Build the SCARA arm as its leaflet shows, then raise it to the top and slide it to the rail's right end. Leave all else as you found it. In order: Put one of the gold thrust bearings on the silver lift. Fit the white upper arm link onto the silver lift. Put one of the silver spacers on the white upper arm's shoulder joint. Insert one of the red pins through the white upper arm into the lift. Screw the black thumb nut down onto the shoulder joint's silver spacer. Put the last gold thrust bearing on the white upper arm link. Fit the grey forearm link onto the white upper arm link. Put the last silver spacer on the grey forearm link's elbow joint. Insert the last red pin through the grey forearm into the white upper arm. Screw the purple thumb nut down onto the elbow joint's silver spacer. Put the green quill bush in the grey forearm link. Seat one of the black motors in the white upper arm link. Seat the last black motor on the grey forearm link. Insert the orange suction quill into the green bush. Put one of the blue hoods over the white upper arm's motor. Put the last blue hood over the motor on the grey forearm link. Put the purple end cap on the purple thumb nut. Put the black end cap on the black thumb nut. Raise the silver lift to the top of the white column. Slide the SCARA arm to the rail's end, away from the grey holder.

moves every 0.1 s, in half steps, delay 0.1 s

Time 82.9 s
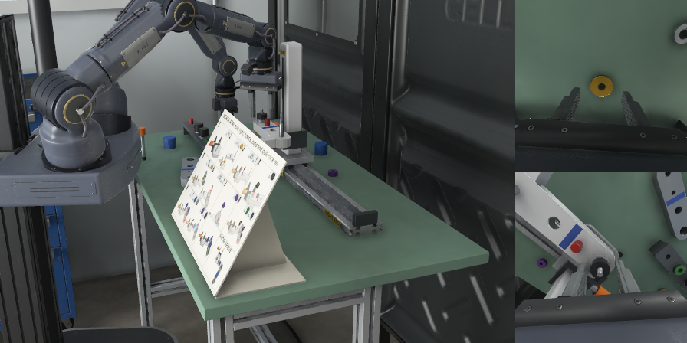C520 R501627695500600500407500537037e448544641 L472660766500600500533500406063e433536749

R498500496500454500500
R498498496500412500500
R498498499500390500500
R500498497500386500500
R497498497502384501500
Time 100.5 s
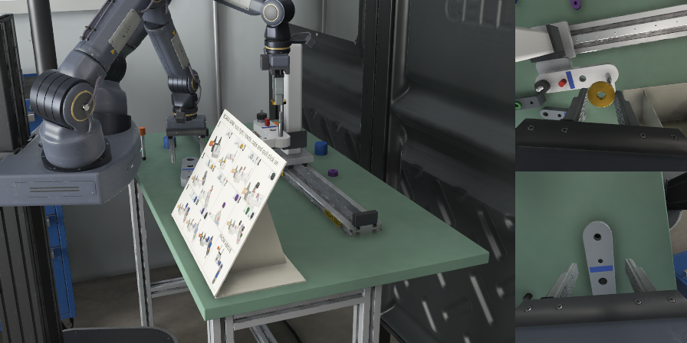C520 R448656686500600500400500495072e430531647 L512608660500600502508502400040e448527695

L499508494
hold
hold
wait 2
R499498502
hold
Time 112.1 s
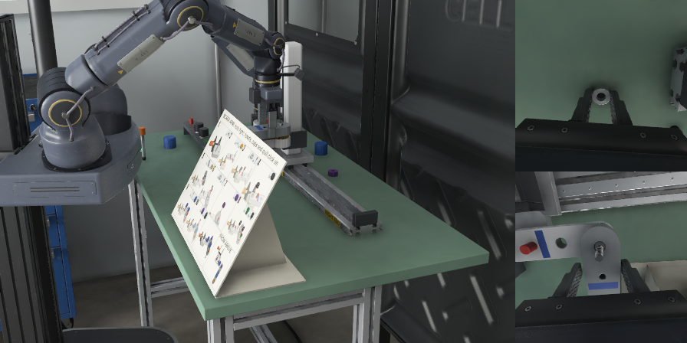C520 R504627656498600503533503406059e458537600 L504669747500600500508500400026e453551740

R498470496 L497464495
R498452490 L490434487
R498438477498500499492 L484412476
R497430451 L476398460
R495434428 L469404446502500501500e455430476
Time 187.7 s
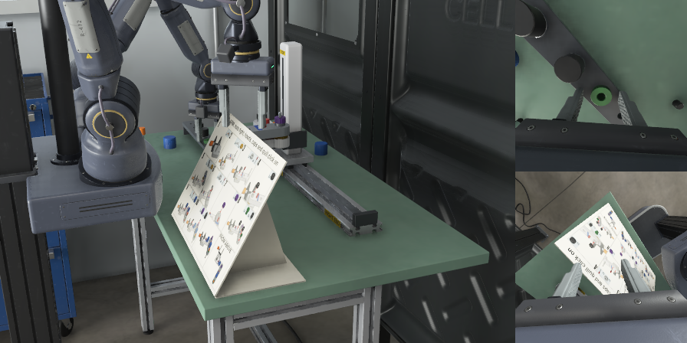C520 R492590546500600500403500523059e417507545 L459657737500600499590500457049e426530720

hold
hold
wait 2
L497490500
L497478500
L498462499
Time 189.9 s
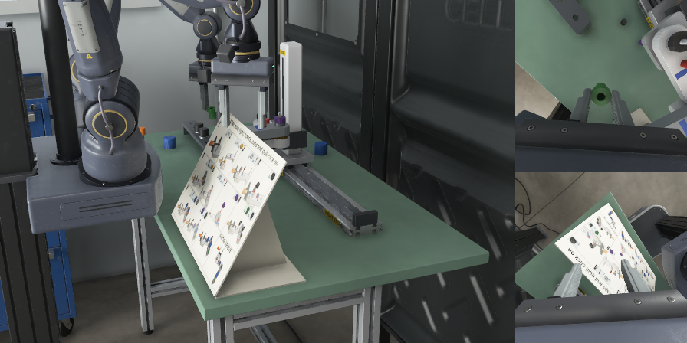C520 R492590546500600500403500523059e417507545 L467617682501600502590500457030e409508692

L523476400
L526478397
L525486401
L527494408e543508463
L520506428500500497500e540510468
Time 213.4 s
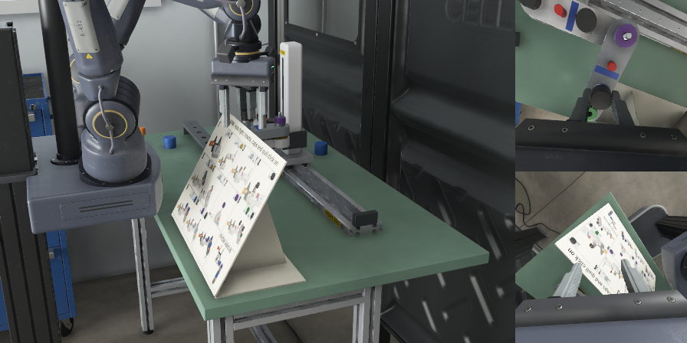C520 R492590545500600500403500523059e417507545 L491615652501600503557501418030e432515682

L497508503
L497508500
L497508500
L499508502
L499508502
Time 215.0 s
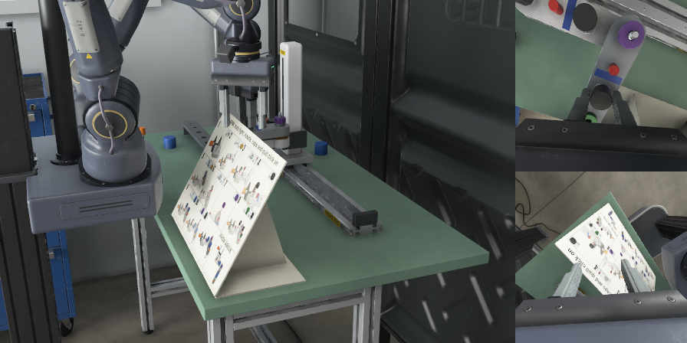C520 R492590545499600500403499523059e417507545 L491620652502600503557502418044e434516682

hold
hold
L497486500
L496470502
L492454506
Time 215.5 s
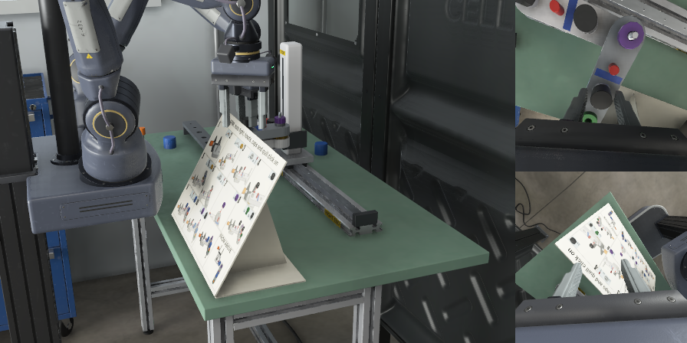C520 R492590545499600500403499523059e417507545 L491617652502600503557502418041e433515682

L488448518500500500503
L474458544
L458478569499500502500
L441500587
L435512591
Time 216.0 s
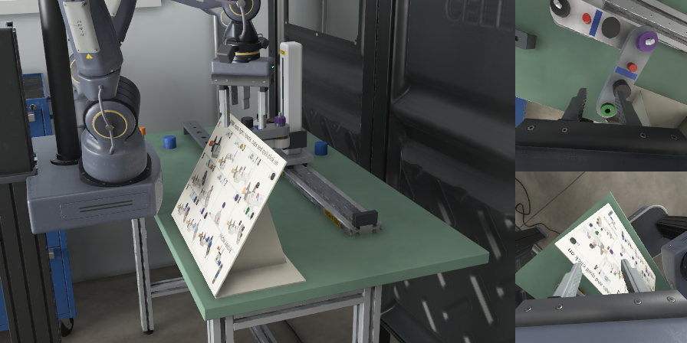C520 R492590546499600500403499523059e417507545 L483610665501600502557501418044e420511690

L430520588
L430522585
L426524584
L422524581
L421526580
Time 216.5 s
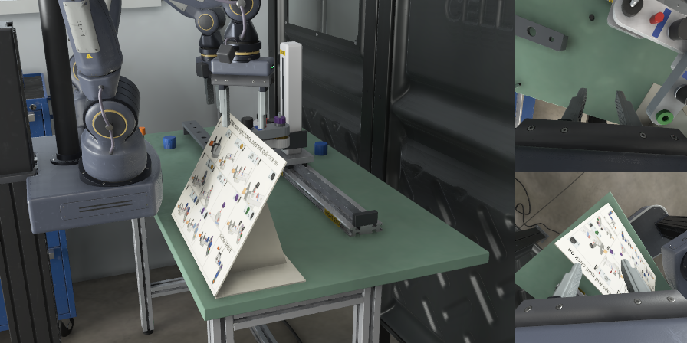C520 R492590546499600500403499523059e417507545 L465616687501600502557501418044e404508697

L421526577499500502500
L418524575
L416524573
L416524571
L414524569
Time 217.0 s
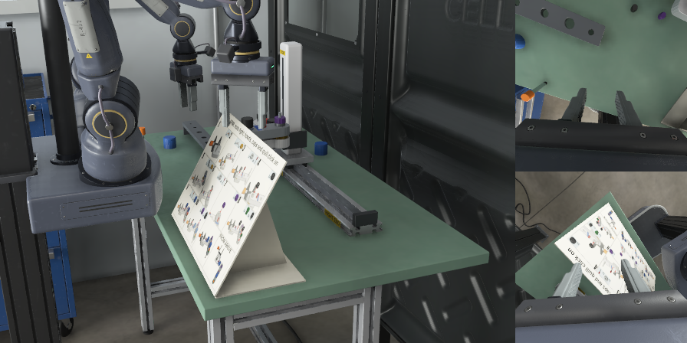C520 R492590546499600500403499523059e417507545 L444622706501600501557500418044e389508699

L411524569500500500500
L411524567
L409524563
L411524561
L412526557
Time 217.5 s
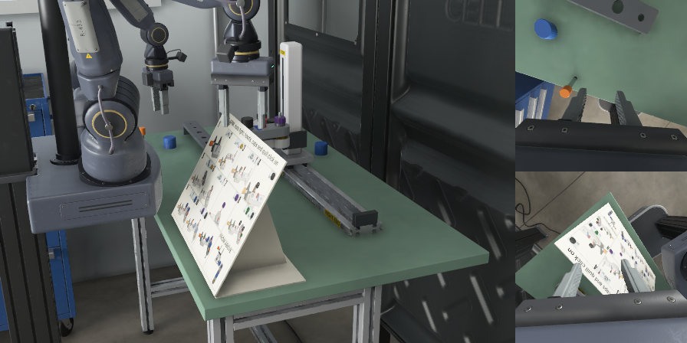C520 R492590546500600500403500523059e417507545 L420629723501600501557500418044e381507697

L417528551500500503500
L438526537
L464522522
L482514509
hold
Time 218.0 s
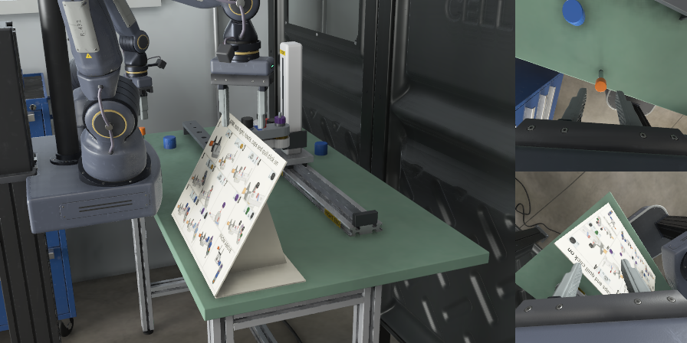C520 R492590546500600500403500523059e417507545 L407635732500600500556500417044e384508700

L497500500500500500500
hold
hold
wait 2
L501498498
L504500498
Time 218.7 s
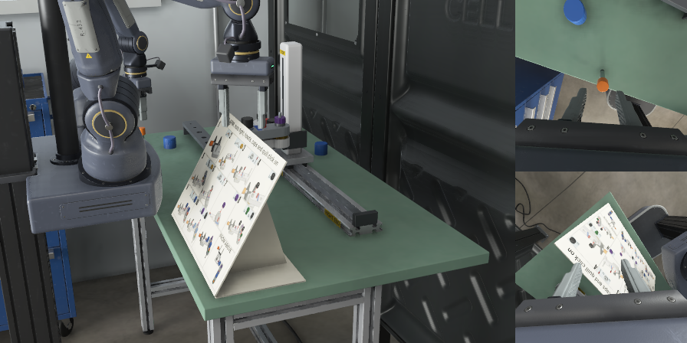C520 R492590546500600500403500523059e417507545 L407635732500600500556500417044e384508701

hold
hold
hold
L498510499
L497522497
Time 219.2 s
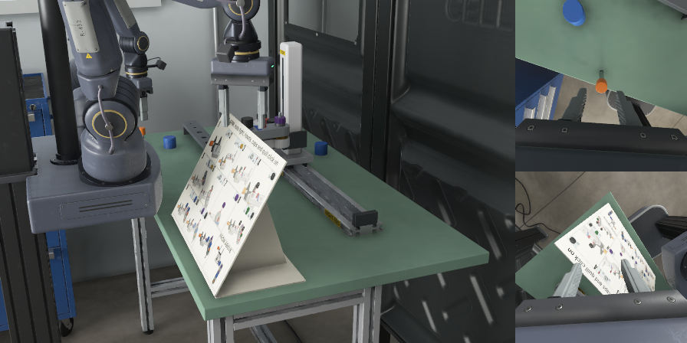C520 R492590546500600500403500523059e417507545 L407636732500600501556500417044e385509701

L498540499
L498550499
L498548499
L498532499
L498514499500500500500
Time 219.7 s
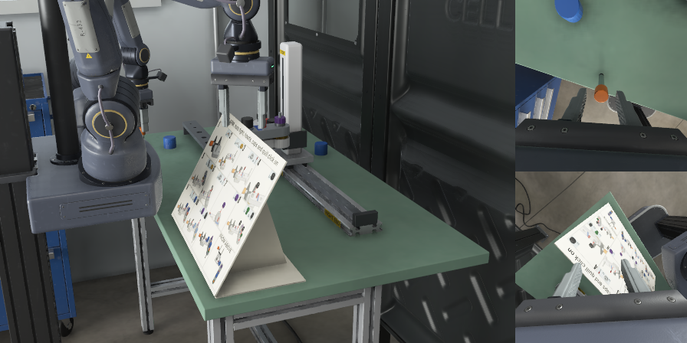C520 R492590546500600500403500523059e417507545 L407646731500600500557500418044e395513711

L498504499
hold
L498500499500500500466
hold
hold
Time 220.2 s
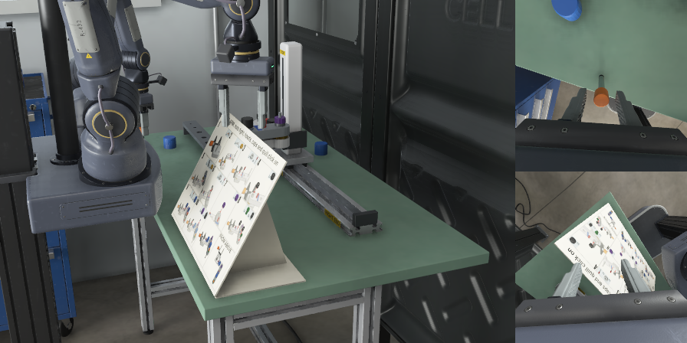C520 R492590546500600500403500523059e417507545 L407648731500600500557500418035e396514712

hold
hold
L500498500
L500496500
L500484500
L504470498500502500500
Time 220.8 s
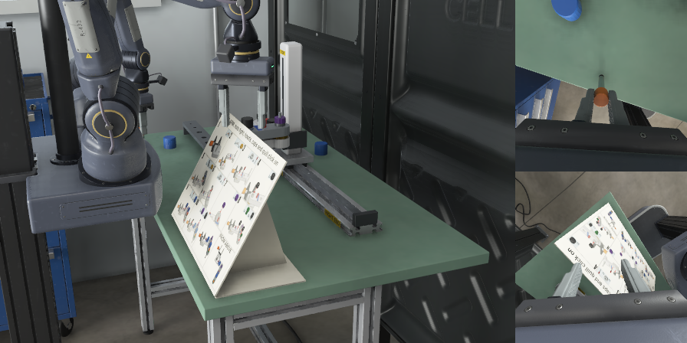C520 R492590546500600500403500523059e417507545 L407647731500600500557500418020e395513711

L522450489500506500500
L543436479500510500500
L562428466500514500500
L570432456500514500500
L572440451501514498500
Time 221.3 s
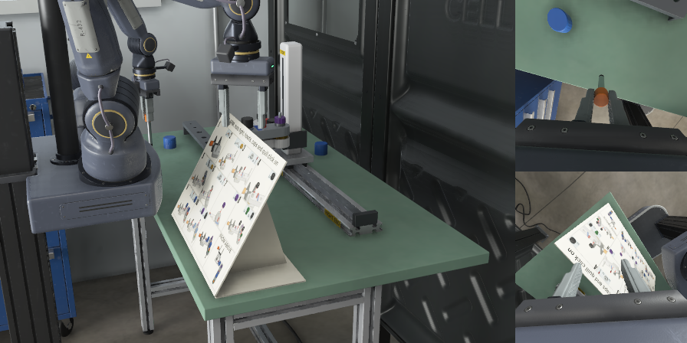C520 R492590546500600500403500523059e417507545 L419631725500600501549501413020e384508699

L573444446500514497500
L572448441498514499500
L572448435500514500500
L571450429500516500500
L569452430498516499500
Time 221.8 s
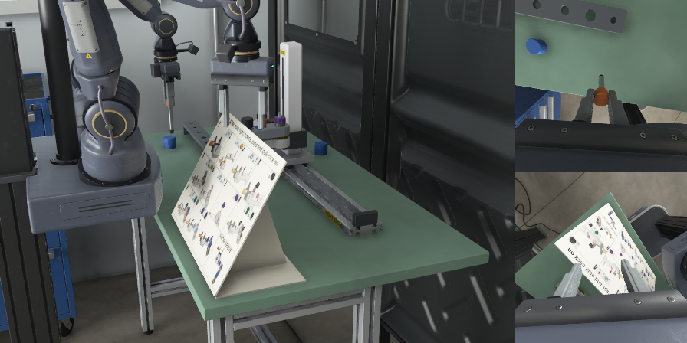C520 R492590546500600500403500523059e417507545 L438617709500600502537502407020e380507697

L566456427498514499500
L564456423498514499500
L561458420500516500500
L558458418500514500500
L556460414500514500500
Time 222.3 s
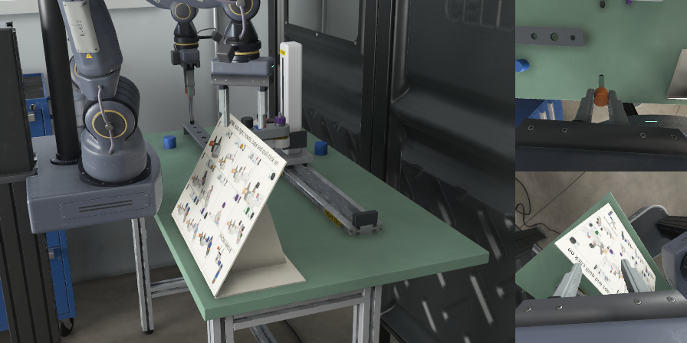C520 R492590546500600500403500523059e417507545 L453607691500600502525502403020e388507697

L554464412498514499500
L551466410498516499500
L548468410500516500500
L546470406501514498500
L543474404501512498500
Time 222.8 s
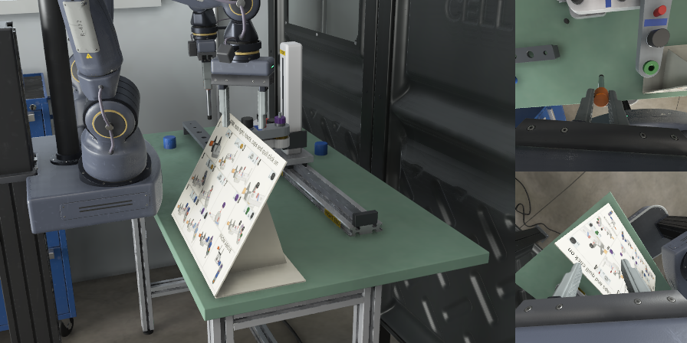C520 R492590546500600500403500523059e417507545 L469597666501600502511502401020e403507693

L538482407
L532492415
L520504441
L510512469
L502510488
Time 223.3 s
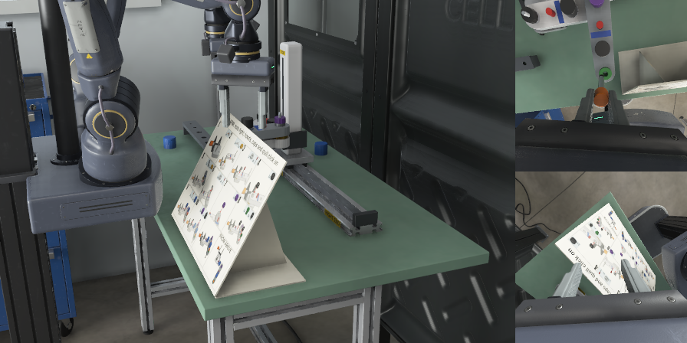C520 R492590545500600500403500523059e417507545 L476595648501600503508503400020e415508686

L498504496
hold
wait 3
L497498503
L496498505
hold
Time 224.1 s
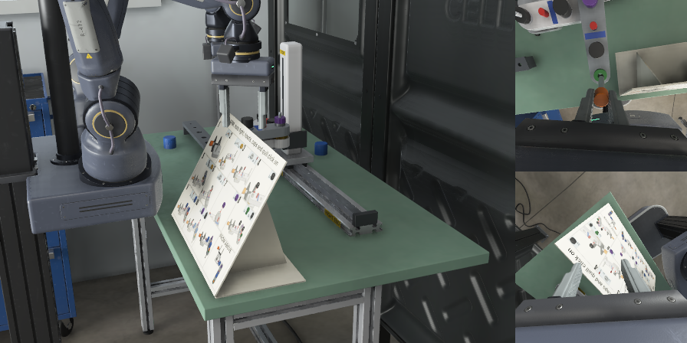C520 R492590545500600500403499523059e417507545 L476597647501600503508502400020e415508686

L496498502
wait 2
L497502500
L497508500
L496514502
L496520502
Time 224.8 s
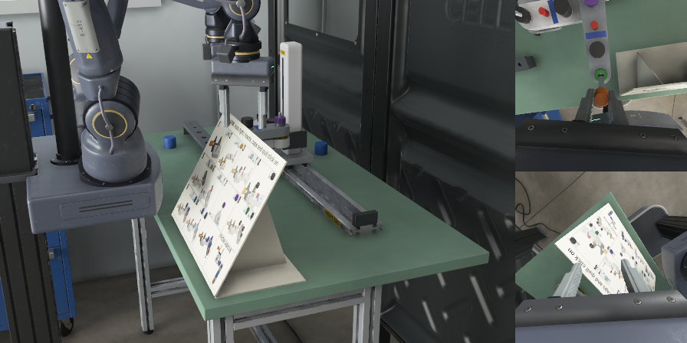C520 R492590546500600500403500523059e417507545 L476598647501600503508502400020e416508686

L496526502
L499532502
L499538502
L499542502
L499544502
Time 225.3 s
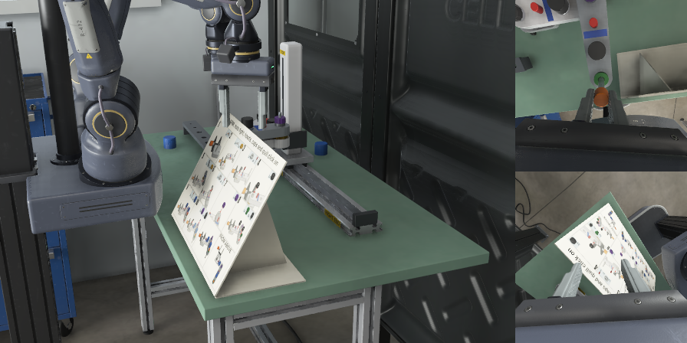C520 R492590545500600500403500523059e417507545 L476606647501600503508503400020e420509685

L497542503
L497538503
L496532502
L496526502
L499518502
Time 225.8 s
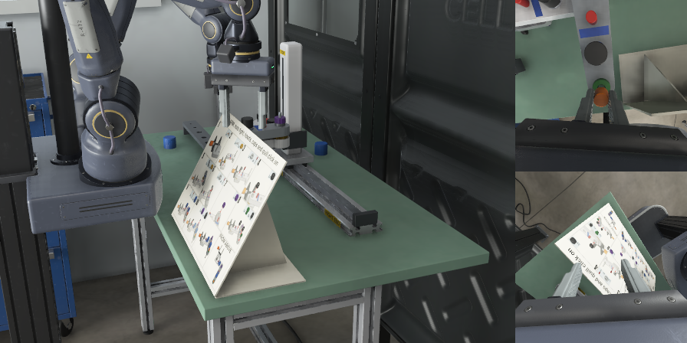C520 R492590545500600500403500523059e417507545 L476617648501600503508503400020e425511683

L499510502
hold
hold
hold
L497500500
L497504500
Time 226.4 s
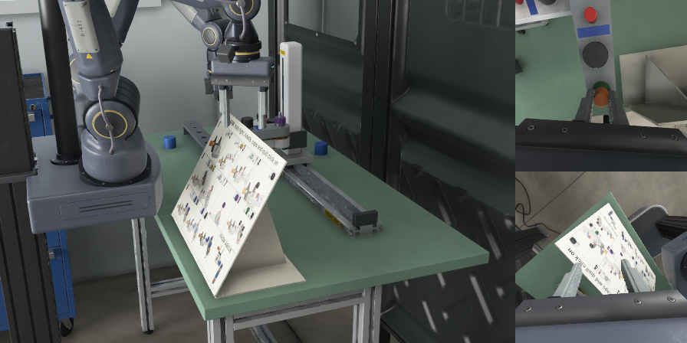C520 R492590546500600500403500523059e417507545 L476619648501600503508502400020e426512683

L497510500
L497512500
L497508500
L499506502500502500500
hold
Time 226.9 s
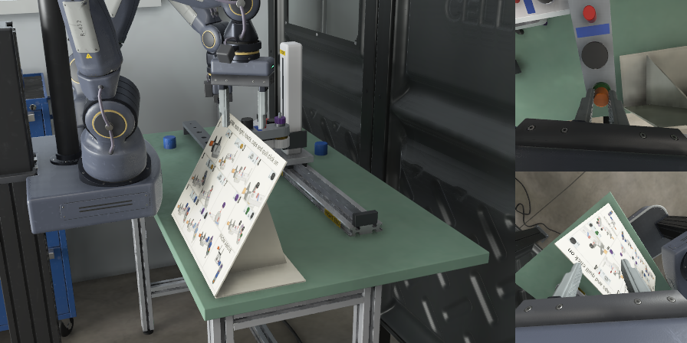C520 R492590545500600500403500523059e417507545 L476620648502600503508503400020e427512682

L499498502500500500500
hold
hold
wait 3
L496500502500500500514
L497500503500500500512
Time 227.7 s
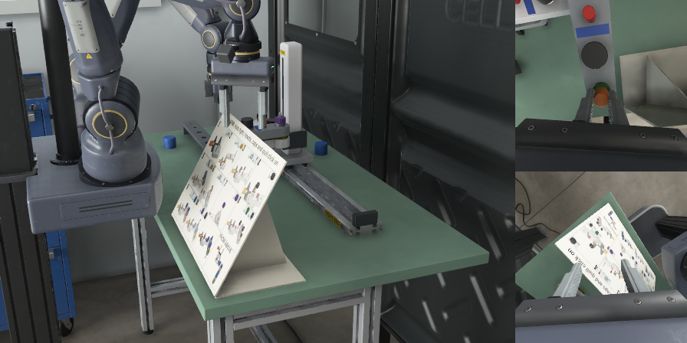C520 R492590545500600500403500523059e417507545 L476620648502600503508503400020e427512682

hold
L497500500
R496498499 L497496500
R488496495 L497482500
R476492491 L496466502
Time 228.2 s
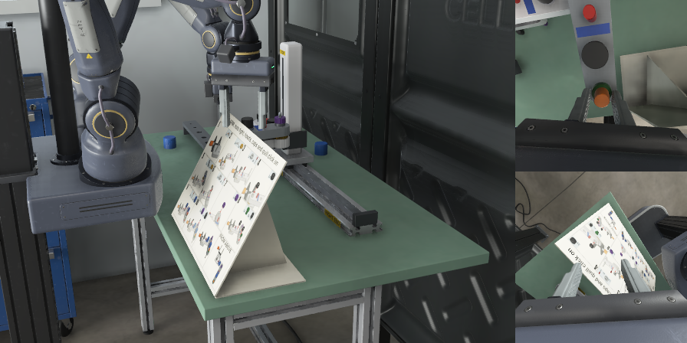C520 R492590545500600500403500523059e417507545 L476620648501600503508503400032e426512682

R456488484 L491452508499500502500
R438486480 L485446524499500502531
R430490478 L473448555
R434498479 L461456585497500500500
R453508487 L456470601
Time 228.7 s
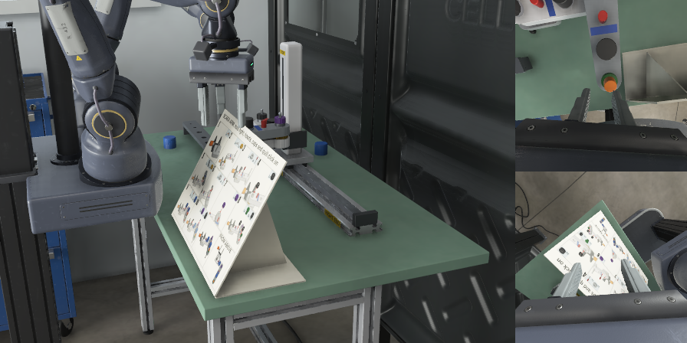C520 R479588540500600500403500523059e402510546 L472608655501600502508502400047e412508690

R475512495500500500500 L457480605499500502500
L459492603499500502500
L465504590499500502500
L475514562
L488518534499500502500
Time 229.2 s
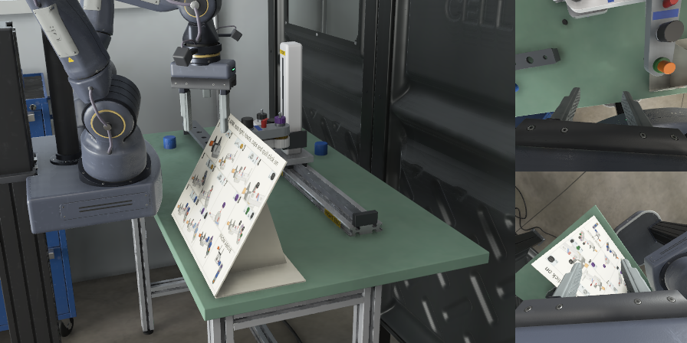C520 R474589539500600500403500523059e399510547 L462606682500600500508500400063e396507697

R498500499 L494514513
hold
hold
hold
hold
hold
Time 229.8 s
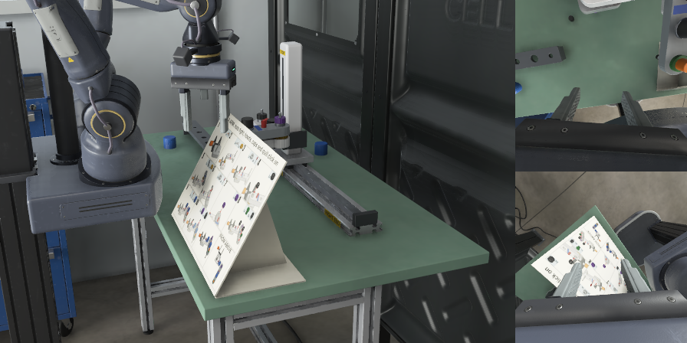C520 R474590539500600500403500523059e399510547 L461607683500600499508499400063e397507697

L501500498
hold
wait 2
B500501498
B503505489
B508513472
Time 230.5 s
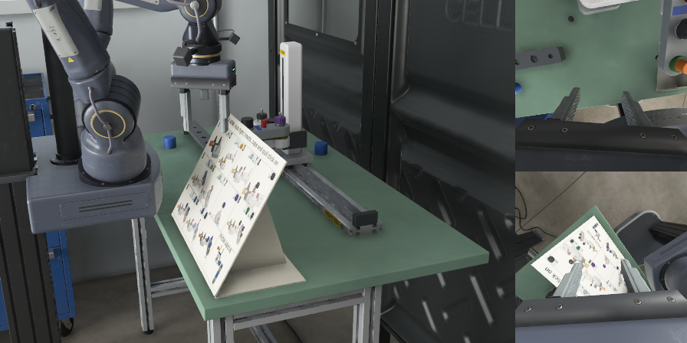C520 R474590539500600500403500523059e398510547 L462607683500600499507499400063e398507698

B514521454
B518527441
R501498506 B520530435
B520530436
B518527441
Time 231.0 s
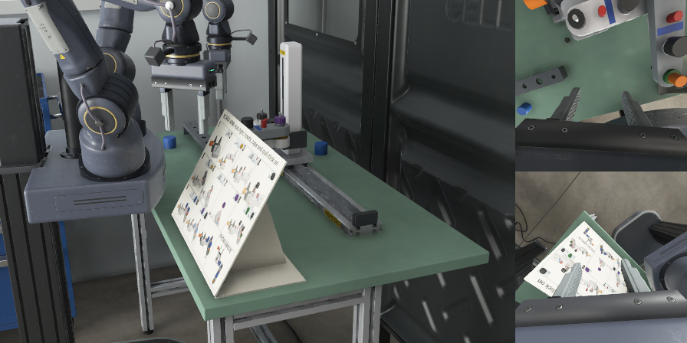C520 R462590539500600500409500541059e389510563 L477607683500600499489499401063e419507710

B514521454
B508513472
hold
hold
hold
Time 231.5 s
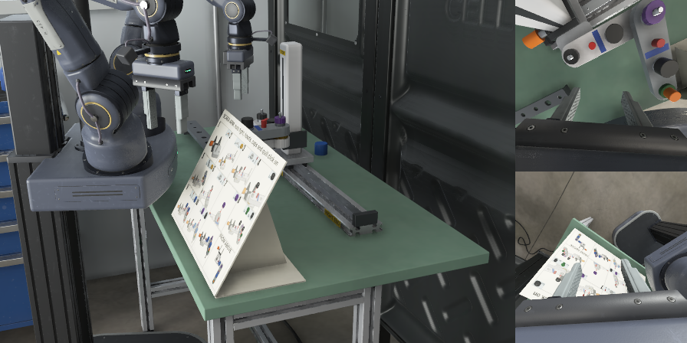C520 R455589541500600500414500551059e386510570 L487608682499600499478499403063e429507714

hold
hold
hold
hold
L494506513
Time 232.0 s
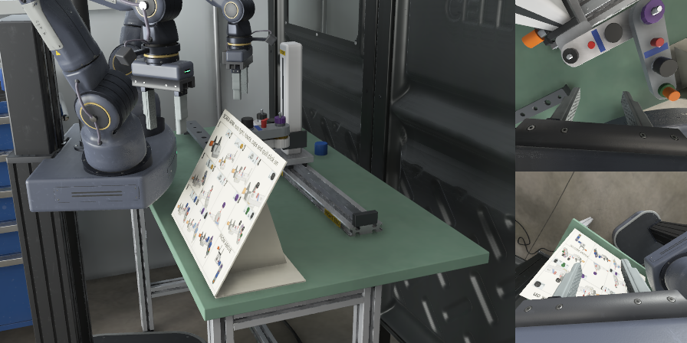C520 R455590540500600500414500551059e386510570 L486608682500600499478499403063e429507714

L487514531
L476526558
L465534577500498500500
L455540590500492500500
L449542593501484498500
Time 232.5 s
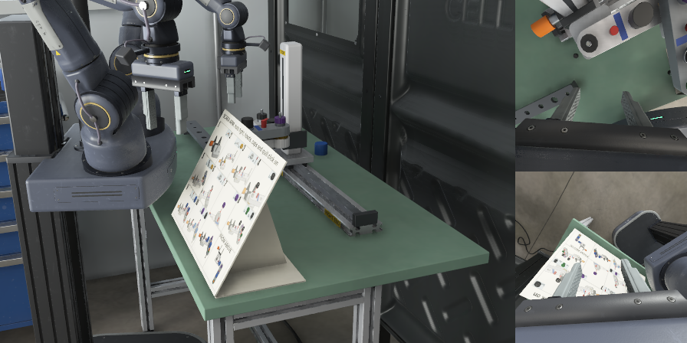C520 R455590540500600500414500551059e386510570 L480615697500600499480499402063e422507718

L446544593501476498500
L443542591500474500500
L438542591502472501500
L436542590502470501500
L436542587502470501500
